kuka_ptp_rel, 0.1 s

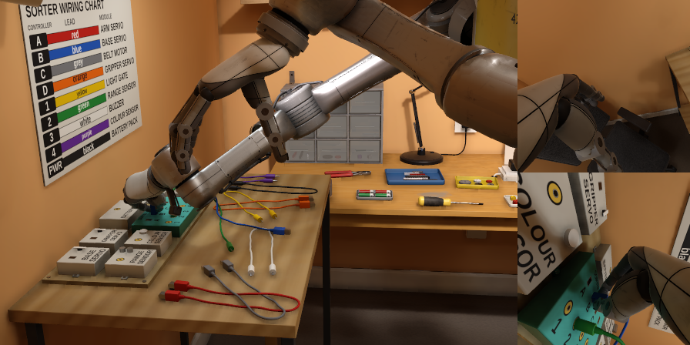R joints 48 37 -61 66 8 -91 45, 726 -435 55, -28 -72 -64, 94 -34 -4, 0, tips 17 40 134, 17 62 135, 7 49 67, -11 47 60. L joints 60 59 -42 124 55 -95 67, 637 220 338, 0 0 -100, -100 0 0, 104, tips 9 10 133, 25 -112 135, 6 -113 135, -11 -113 131. Torso joints 760. Base. Camera 757 989 545, -19 -94 -28, -98 21 -4

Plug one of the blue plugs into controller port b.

R: PTP_REL {A1 -0.02, A2 0.04, A3 0.02, A4 0.12, A5 -0.02, A6 -0.07, A7 0.01}
R: GRIP(0.4)
R: SET_thumb({thumb_x -3.5, thumb_y -14.6, thumb_z 6.5})
R: SET_index({index_x -3.0, index_y 14.5, index_z 7.0})
L: PTP_REL {A1 -0.02, A2 0.04, A3 0.04, A4 0.07, A5 0.02, A6 -0.01, A7 0.02}
